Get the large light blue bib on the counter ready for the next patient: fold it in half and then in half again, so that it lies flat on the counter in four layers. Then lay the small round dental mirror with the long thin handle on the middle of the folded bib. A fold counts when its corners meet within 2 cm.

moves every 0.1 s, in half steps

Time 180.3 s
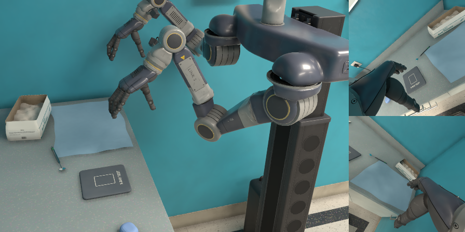C528 R457613587500600500404500471096t515488623i521606624m504606625r487607622l472604602e525613633 L471624500500600500596500529096t515512623i521394624m504394625r487393622l472396602e531640508

R503498499 L503498499
Lm500502500
Li498500500m500519499r500511501l500502501
Li496500500m500544485r500542494l502524507
Li495500500m501555462r502563467l506554496
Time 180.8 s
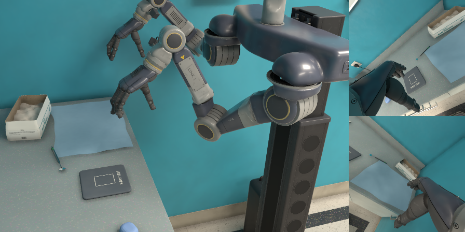C528 R457613587500600500404500471096t515488623i521606624m504606625r487607622l472604602e525613633 L470624500500600500596500529086t515512623i518394624m504428617r487423620l473411608e531640508

Lm502541456r503551448l507561468
Li498500500m502518469l504537454
Lm501504487l502511463
Lm500501494l500500484
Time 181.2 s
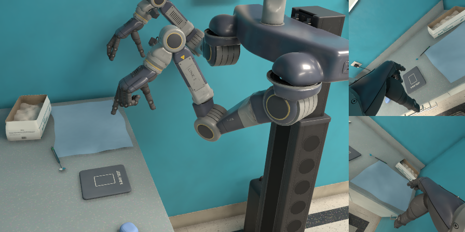C528 R457613587500600500404500471096t515488623i521606624m504606625r487607622l472604602e525613633 L471624500500600500596500529072t515512623i515395624m506456578r490461571l479461563e531640508

Lm500500495r500499495l501500495
Rt507504501i500503499m500501500 Lm500500497l500500498
Rt537527501i501509496m500509499r500504499
Rt558557487i503525486m500522495r499513495l497504497
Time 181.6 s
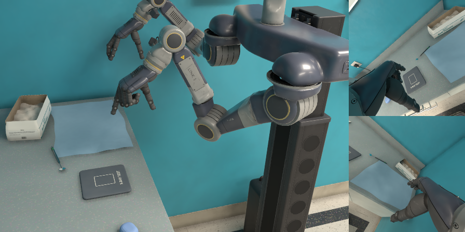C528 R457613587500600500404500471095t539502625i522611622m504612625r487609621l472604602e525613633 L471624500500600500596500529072t515512623i515394624m506456575r490460567l479461560e531640508

Rt550582467i505530479m500539482r497528485l494509493
Rt510587453i505528478m500535479r496531480l490516486
Rt485561464i503516485r496521484l491516485
Rm501509492r498511489l493513487
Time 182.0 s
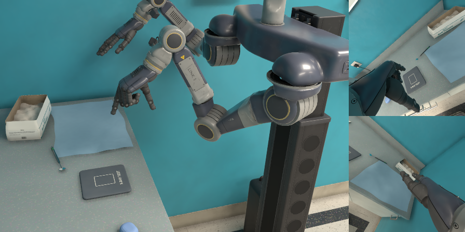C528 R457613587500600500404500471035t566596579i527642599m504651604r483641601l462619590e525613633 L470624500500600500596500529072t515512623i515394624m506456575r490460566l479461560e531640508

Rt488512492i500503496l497505494
Rt493505497l499503496
R489520496499502502500t495503499 L495508509500510500500e510500508
R464552493499506502500i500500499l500500499 L481518527500524500500e522496521
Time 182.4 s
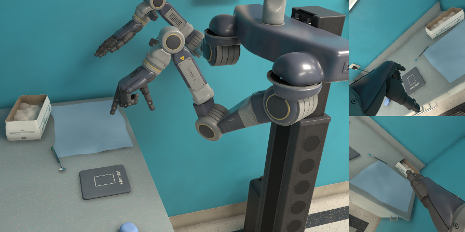C528 R455616587500600499404499473029t556604574i526641600m505653602r483645597l460623585e525614633 L469625501501600500597500523072t515512623i515394624m506456575r490460566l479461560e532640509

R450574492500508504500 L473526539500534500500e526494527
R445578493500508504500i500501499 L470528540500536500500e518498515
R445576493500506504500i500501499 L473528539502536501500e506502502
R446576491500506506500i501504495 L473526539501536503500
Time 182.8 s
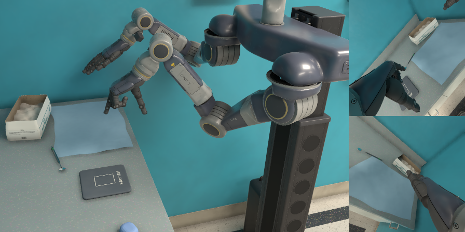C528 R442634585497600499403497478028t555604575i526640601m505653602r483645597l460622585e523624629 L462632511501600500600499496072t515512623i515394624m506456575r490460566l479461560e536639512

R446578491500508506500 L471526538501536503500
R445578493500508504500 L471526538500536500500
R445576493500508504500e489536477 L473528539500536500500
R445576493500508506500e487534476 L472526541502536501500
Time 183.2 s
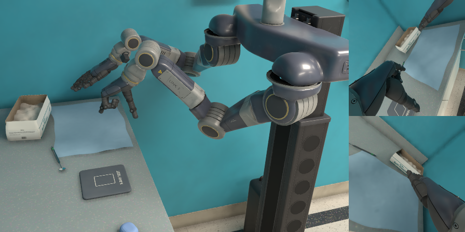C528 R429651584494600499401494484028t555604575i527641600m505653602r483645597l460622585e520634624 L455638520501600499595499468072t515512623i515394624m506456575r490460566l479461560e534639511

R445576493500508506500e486534474 L470526540502536501500
R445576493500508506500e483532472 L471526538501536503500
R460556494500506504500 L471526538501536503500
R484524496 L473526539502536501500
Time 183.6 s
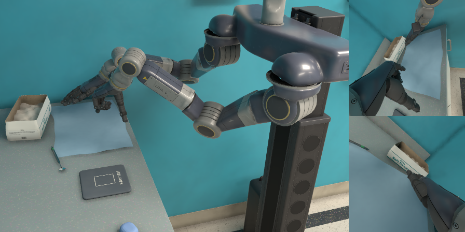C528 R419665582492600499401492488028t555604575i527641600m505653602r483645597l460622585e517640619 L448644529501600500582499443072t515512623i515394624m506456575r490460566l479461560e530638509

L473526539500536500500
L474526542500536500500
L472526541502534501500
L471526538501534503500
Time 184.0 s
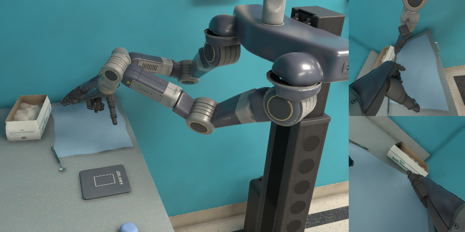C528 R419665583491600499401491488028t555604575i527641600m505653602r483645597l460622585e517640618 L441650539501600499563499423072t515512623i515394624m506456575r490460566l479461560e524633507

L471526538501536503500
L470526540502536501500
L479518528502526501500
L494506511
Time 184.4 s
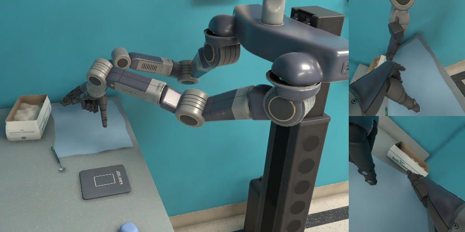C528 R419665583491600499401491489028t555604575i527641600m505653602r483645597l460622585e517640618 L435656546501600500545499411072t515512623i515394624m506456575r490460566l479461560e516625503

L502498501499502502500
hold
L503498497
hold
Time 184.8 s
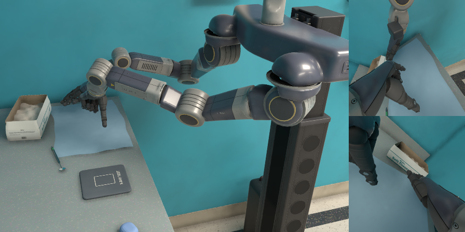C528 R419665583491600499401491489028t555604575i527641600m505653602r483645597l460622585e517640618 L435655546500600499544499410072t515512623i515394624m506456575r490460566l479461560e516624503

hold
R503496497 L506498496
hold
hold
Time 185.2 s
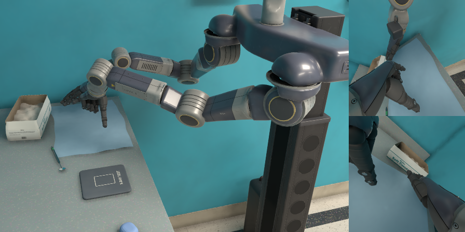C528 R419665582491600499401491489028t555604575i527641600m505653602r483645597l460622585e517640618 L436655545500600499545499410072t515512623i515394624m506456575r490460566l479461560e516625503

hold
R498502499 L501504498
R484518496 L495526502
R468534495 L489550507
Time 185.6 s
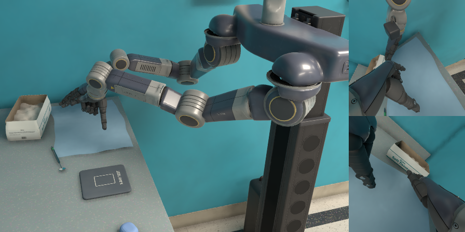C528 R416668582491600499401491489028t555604575i527641600m505653602r483645597l460622585e516641618 L435660546500600499544499410072t515512623i515394624m506456575r490460566l479461560e516625503

R462536492 L489560507
R464530493 L495556502
R466518494 L500544500
R465508496 L503530499
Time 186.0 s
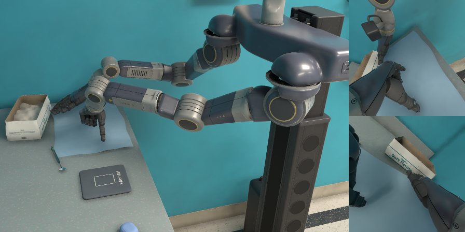C528 R408674581492600499401492488028t555604575i527641600m505653602r483645597l460622585e510641614 L433671547500600499544499410072t515512623i515394624m506456575r490460566l479461560e515627500

R468500495 L504514500
R476498495e476486495
R503488499m500500499e498492506
R531478503m500501498e521500512
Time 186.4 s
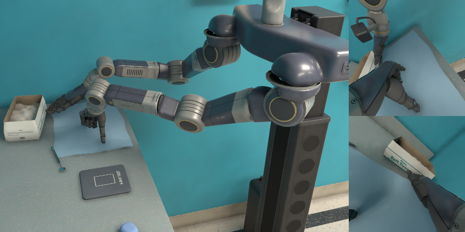C528 R405673581491600499401491488028t555604575i527641600m505653602r483645597l460622585e506639614 L433672547500600500545500411072t515512623i515394624m506456575r490460566l479461560e515628500

R552472504m500500499e534506517
R556470504e537508516
R537480503e522504510 L503500497
hold
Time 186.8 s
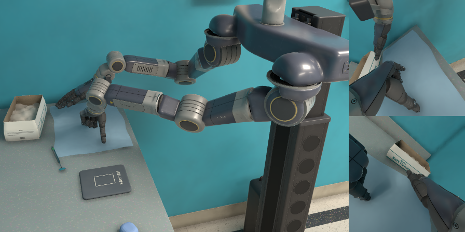C528 R414668582491600500401491489028t555604575i527641600m505653602r483645597l460622585e513640617 L433672547500600499545499411072t515512623i515394624m506456575r490460566l479461560e515628500

hold
hold
R546496515500494500500 L503504497
R589494531500488500500 L507506498i500501500
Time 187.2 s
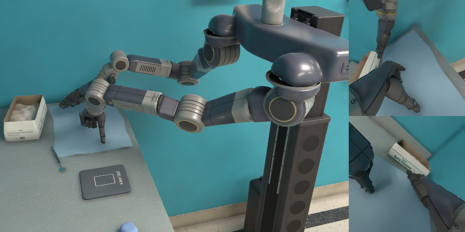C528 R420668584491600499401491486028t555604575i527641600m505653602r483645597l460622585e517641618 L433672547500600500545500411073t515513623i515394624m506456575r490460566l479461560e515627500

R603492538500486500500e598518517 L522506498
R603494538498486499500e600512511 L537506497
R604496536498484499500e599514503 L551506493500502500500
R598494534501484498500e590522486 L562506489
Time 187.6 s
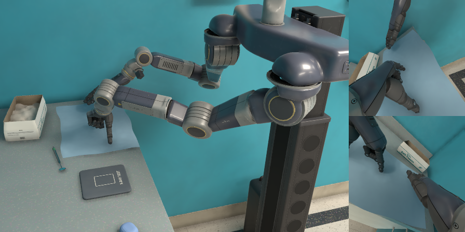C528 R442667593491600498404491475028t555604575i527641600m505653602r483645597l460622585e539645620 L441672546499600499544500410073t514513623i515394623m506456575r490460566l479461560e521634502

R581494528501488498500e554564441 L554506486501502498500
R566494524500490500500e516590404 L540506483t502499501i500502501
R560498522501490498500e497578403 L533506480
R569498526501490496500e492558412 L538506472t502498501
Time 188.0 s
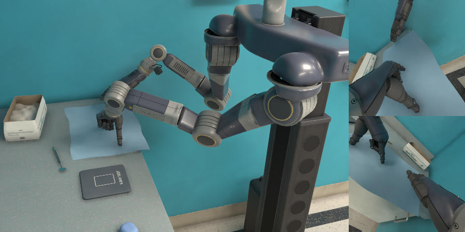C528 R457666599491600497406490467028t555604575i527641600m505653602r483645597l460622585e546661603 L449672543500600500544500410072t514512623i515394624m506456575r490460566l479461560e529642503

R586496532501488498500e492546418 L548506458500502500500
R578498527501488498500e494528442 L549506454t502499501i501502500
R540498513e496510477 L543506458
R512500502 L530506471501502498500i501502500
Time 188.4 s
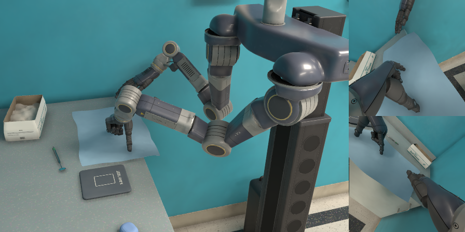C528 R469666603491600497408491462028t555604575i527641600m505653602r483645597l460622585e546668590 L458672534499600500543500410072t515513623i515396623m506456575r490460566l479461560e536650501

L514506486i501502501
Li500504502
L503506497i500506502
Li500507502
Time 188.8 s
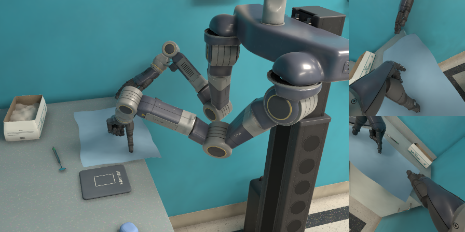C528 R469666603492600497408491462028t555604575i527641600m505653602r483645597l460622585e545667590 L459672533500600500542500409071t516513623i516397624m506456575r490460566l479461560e536651501

hold
Li500506502
Li500506502
L506494496t500486502i500514502
L507470492t499483501i499512500
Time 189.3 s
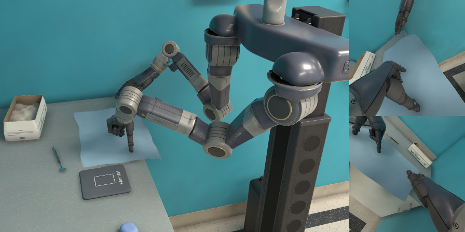C528 R469666603492600497408492462028t555604575i527641600m505653602r483645597l460622585e545667590 L459672533500600500542500409065t516509624i515403626m506456575r490460566l479461560e536651501

L518456479506502502500i500509499
L539458459518506509500t499490500i500505499e521520495
R499512497 L556472442526510512500t500486500i500510500e536536483
R493538495e488516457 L561480433530512511500t500487500i500512500e538540472
